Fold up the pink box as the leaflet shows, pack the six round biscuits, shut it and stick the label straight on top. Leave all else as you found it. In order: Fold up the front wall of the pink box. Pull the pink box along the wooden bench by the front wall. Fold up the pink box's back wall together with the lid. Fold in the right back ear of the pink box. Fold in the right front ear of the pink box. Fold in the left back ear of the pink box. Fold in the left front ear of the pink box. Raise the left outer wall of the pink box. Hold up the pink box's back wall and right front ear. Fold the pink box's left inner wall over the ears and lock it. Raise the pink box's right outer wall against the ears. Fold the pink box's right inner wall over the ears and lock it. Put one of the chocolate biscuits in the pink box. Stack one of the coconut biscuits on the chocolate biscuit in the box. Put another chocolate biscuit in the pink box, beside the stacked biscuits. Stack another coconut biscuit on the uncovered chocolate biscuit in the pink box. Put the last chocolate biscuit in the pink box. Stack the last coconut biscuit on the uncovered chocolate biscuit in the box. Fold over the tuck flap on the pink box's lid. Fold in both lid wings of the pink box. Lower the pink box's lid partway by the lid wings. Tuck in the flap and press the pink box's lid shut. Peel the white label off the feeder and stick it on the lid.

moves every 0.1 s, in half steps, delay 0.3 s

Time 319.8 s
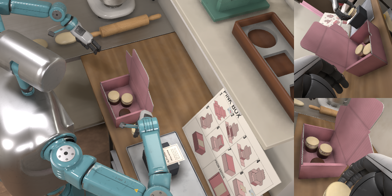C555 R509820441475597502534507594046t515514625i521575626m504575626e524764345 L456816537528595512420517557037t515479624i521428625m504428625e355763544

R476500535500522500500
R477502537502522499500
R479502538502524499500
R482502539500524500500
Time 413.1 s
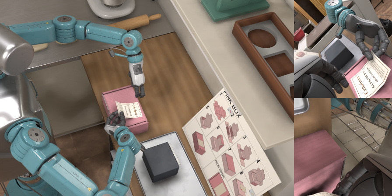C555 R490827458518522596414551505000t515534624i521544623m505550626e483782347 L507815482500600501464500593038t515479624i521427625m504427625e434773525

R502498499500492500500
R502498499500492500500
R502498499500494500500
R502498499500494500500
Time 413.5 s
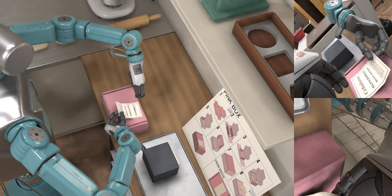C555 R490827458515522596414551503000t515534624i522543623m505549625e484782347 L507815482500600500464500593038t515479624i521427625m504427625e434773525

R502500499500492500500
R502502499500492500500
R500502500500494500500
hold
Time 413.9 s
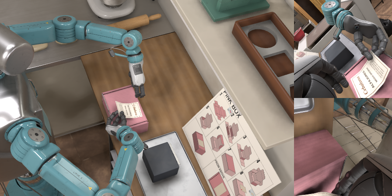C555 R491826458510522597414551497000t515534624i522543623m505550625e484783348 L507815482500600500464500593038t515479624i521427625m504427625e434773525

hold
Rt503508498
hold
hold
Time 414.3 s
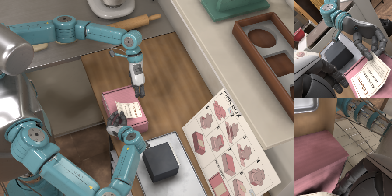C555 R491827458507522597414551495000t515534624i522543623m505550625e485783349 L507815482500600500464500593038t515479624i521427625m504427625e434773525

R504494500
R510490502
R514486502
R514484502
R514484502
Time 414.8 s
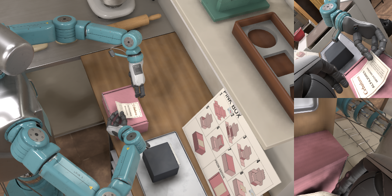C555 R491826458507522597414551495000t516534624i522543623m505549625e485783349 L507815482500600500464500593038t515479624i521427625m504427625e434773525

R512486503
R511488504
R505490502
R503490501
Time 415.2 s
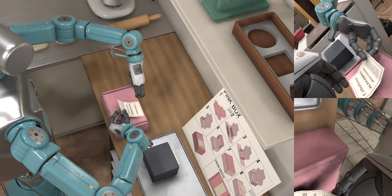C555 R494823459507522597414551495000t516534625i522543623m505549625e486782350 L507815482500600500464500593038t515479624i521427625m504427625e434773525

R500492500
R498492501
R498494501
R500496500
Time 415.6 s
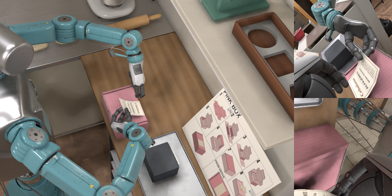C555 R495820459507522597414551495000t516534625i522543623m505549625e486782350 L507815482500600500464500593038t515479624i521427625m504427625e434773525

hold
hold
hold
R497500499500498500500
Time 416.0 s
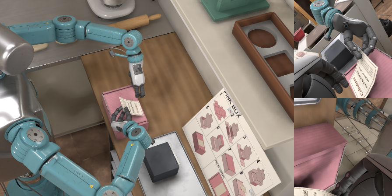C555 R495820459507522597414551495000t516534625i522543623m505549625e486781350 L507815482500600500464500593038t515479624i521427625m504427625e434773525

R496500500500496500500
R496500500500496500500
R498498501500496500500
R498498501500494500500
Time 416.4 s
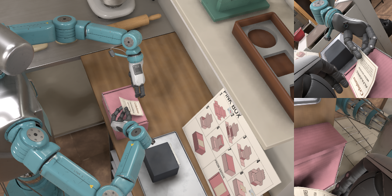C555 R494820459506522597414551494000t516534625i522543623m505549625e486781350 L507815482500600500464500593038t515479624i521427625m504427625e434773525

R496500502500494500500
R494500501500496500500
R496500500500496500500
hold
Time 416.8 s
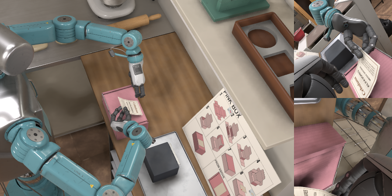C555 R494819459503522598414551491000t516534625i522543623m505549625e487782351 L507815482500600500464500593038t515479624i521427625m504427625e434773525

hold
hold
R498504501
R496508500500498500500
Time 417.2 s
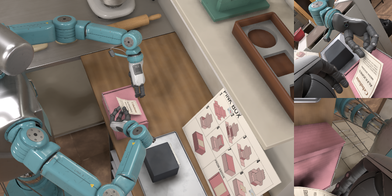C555 R493819459501522598414551489000t516534625i522543623m505549625e487782351 L507815482500600500464500593038t515479624i521427625m504427625e434773525

R495510498
R497510497500498500500
R497510497
R497510497500498500500
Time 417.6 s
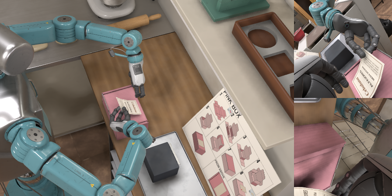C555 R492820459500522598415551489000t516534625i522543623m505549625e487782352 L507815482500600500464500593038t515479624i521427625m504427625e434773525

R497510499
R497508499500498500500
hold
R500502500
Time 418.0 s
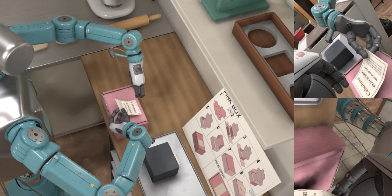C555 R492822459499521598415551488000t516534625i522543623m505549625e486783352 L507815482500600500464500593038t515479624i521427625m504427625e434773525

hold
hold
hold
R500500500500502500500
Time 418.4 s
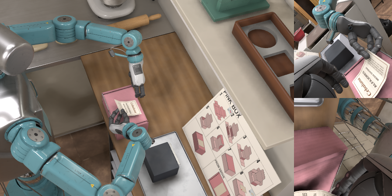C555 R492823459498521598415551487000t516534625i522543623m505549625e486783352 L507815482500600500464500593038t515479624i521427625m504427625e434773525

hold
R499500498500504500500
hold
R498504501
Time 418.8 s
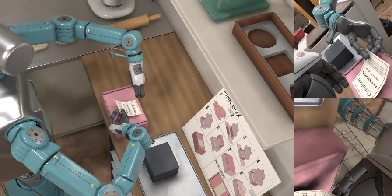C555 R492823459499521598415551488000t516534625i522543623m505549625e486783352 L507815482500600500464500593038t515479624i521427625m504427625e434773525

R498506501
R498508501
R499506498
R497506499
